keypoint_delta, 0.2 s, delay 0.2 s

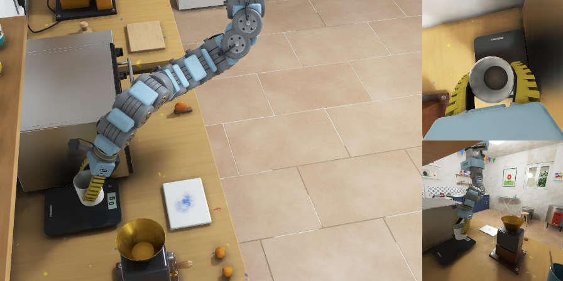R -356 1133 929, -49 86 -17, -32 0 95, 68. Base. Camera 1245, 0 71 70, 100 1 0

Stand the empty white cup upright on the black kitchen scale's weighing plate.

R465526485475499528507498515 B500500500
